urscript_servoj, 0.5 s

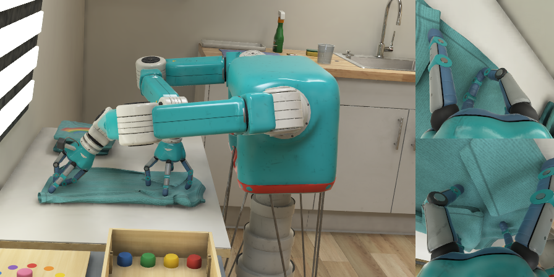R joints 89 20 -83 113 81 -83 -66, 299 9 754, 0 -1 -100, -100 6 0, 93, tips 0 -53 123, 96 0 108, 0 53 123, -92 0 112. L joints 86 25 -86 84 -137 72 89, 597 40 756, 63 3 -77, 78 -1 63, 0, tips 0 1 121, 84 0 118, 0 -6 123, -76 0 122. Torso joints 311. Base. Camera 297 1572 1343, -6 -96 -28, -100 4 8
servoj([1.5466, 0.3547, -1.4443, 1.9719, 1.4098, -1.4523, -1.1517]) # right
rq_move(68) # right
set_thumb([0.000, -0.053, 0.123]) # right
set_index([0.096, 0.000, 0.108]) # right
set_middle([0.000, 0.053, 0.123]) # right
set_ring([-0.092, 0.000, 0.112]) # right
servoj([1.4949, 0.4407, -1.5003, 1.4723, -2.3832, 1.2521, 1.5505]) # left
rq_move(255) # left
set_thumb([0.000, 0.001, 0.121]) # left
set_index([0.084, 0.000, 0.118]) # left
set_middle([0.000, -0.006, 0.123]) # left
set_ring([-0.076, 0.000, 0.122]) # left
set_torso([0.311])
set_base([0.000, 0.000, 0.0000])

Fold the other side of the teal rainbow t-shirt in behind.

servoj([1.5463, 0.3531, -1.4513, 1.9735, 1.3986, -1.4526, -1.1460]) # right
rq_move(76) # right
set_index([0.096, 0.000, 0.109]) # right
set_middle([0.000, 0.050, 0.124]) # right
set_ring([-0.096, 0.000, 0.108]) # right
servoj([1.4945, 0.3953, -1.4985, 1.3098, -2.4032, 1.1656, 1.4830]) # left
set_thumb([0.000, -0.025, 0.099]) # left
set_middle([0.000, 0.032, 0.084]) # left
set_base([0.000, 0.000, 0.0001])
